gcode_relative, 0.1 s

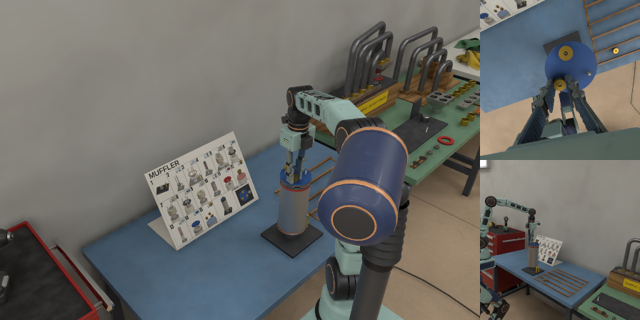R 400 -213 310, 0 -1 -100, -9 -100 0, 23. Base. Camera -304 685 1144, 60 -56 -57, -68 -73 0

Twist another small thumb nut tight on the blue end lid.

G91 G1 X0.0 Y0.0 Z0.0 A0.0 B0.0 C0.0 S38.1
